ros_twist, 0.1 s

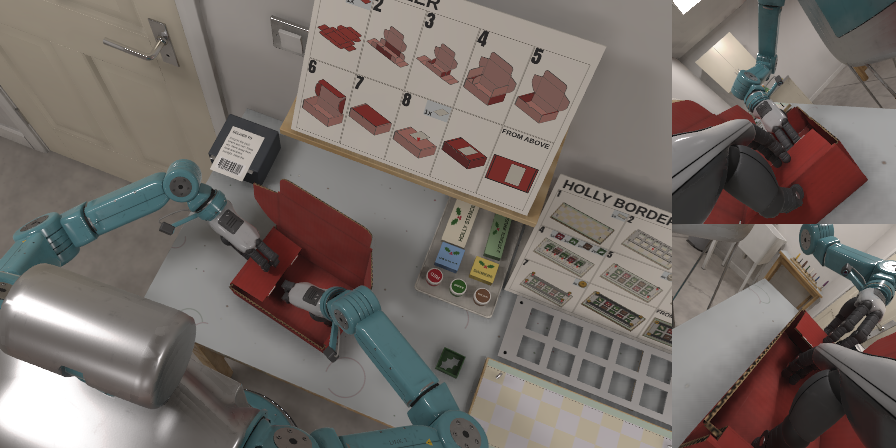R 359 -113 876, 6 0 -100, 14 99 0, 82, tips 15 -1 125, 21 96 125, 4 95 125. L 394 25 932, -4 -31 -95, 13 94 -32, 36, tips 16 -28 122, 21 -77 125, 5 -81 125. Base. Camera 23 -333 2281, 35 17 -92, 44 -90 0

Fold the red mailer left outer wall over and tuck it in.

right_twist: {linear: {x: 0.000, y: 0.000, z: 0.000}, angular: {x: 0.00, y: 0.00, z: 0.00}}
right_gripper: {position: 0.082}
right_thumb: {thumb_x: 0.000, thumb_y: 0.000, thumb_z: 0.000}
right_index: {index_x: 0.000, index_y: 0.000, index_z: 0.000}
right_middle: {middle_x: 0.000, middle_y: 0.000, middle_z: 0.000}
left_twist: {linear: {x: 0.001, y: 0.001, z: -0.040}, angular: {x: 0.24, y: -0.04, z: 0.01}}
left_gripper: {position: 0.061}
left_thumb: {thumb_x: -0.001, thumb_y: 0.025, thumb_z: 0.000}
left_index: {index_x: -0.001, index_y: -0.009, index_z: -0.001}
left_middle: {middle_x: 0.000, middle_y: 0.000, middle_z: 0.000}
cmd_vel: {linear: {x: 0.000, y: 0.000}, angular: {z: 0.00}}
